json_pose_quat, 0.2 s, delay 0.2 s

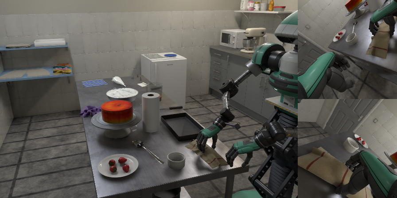R 554 3 868, 24 4 -97, 96 16 24, 53, tips 16 -4 124, 21 66 126, 4 63 126, -13 61 122, -27 60 109. L 548 251 939, 11 -8 -99, -81 57 -14, 36, tips 15 -21 124, 21 -72 125, 4 -73 125, -12 -72 122, -28 -75 109. Base. Camera 1228 1047 1594, -31 -89 -34, -94 33 -1
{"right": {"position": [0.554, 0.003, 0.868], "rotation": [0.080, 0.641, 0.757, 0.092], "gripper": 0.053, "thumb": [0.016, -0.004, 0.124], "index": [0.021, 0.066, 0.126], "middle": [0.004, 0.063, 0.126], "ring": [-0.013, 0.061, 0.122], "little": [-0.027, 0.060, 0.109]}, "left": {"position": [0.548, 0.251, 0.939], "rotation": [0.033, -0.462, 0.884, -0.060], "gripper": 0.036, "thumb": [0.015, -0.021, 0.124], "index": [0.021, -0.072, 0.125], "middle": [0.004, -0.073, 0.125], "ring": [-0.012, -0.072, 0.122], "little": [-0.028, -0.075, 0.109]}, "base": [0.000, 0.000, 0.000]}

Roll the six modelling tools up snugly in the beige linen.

{"right": {"position": [0.552, 0.004, 0.871], "rotation": [0.102, 0.638, 0.754, 0.118], "gripper": 0.038, "thumb": [0.015, 0.007, 0.125], "index": [0.021, 0.060, 0.125], "middle": [0.004, 0.060, 0.125], "ring": [-0.012, 0.058, 0.121]}, "left": {"index": [0.021, -0.073, 0.126]}}
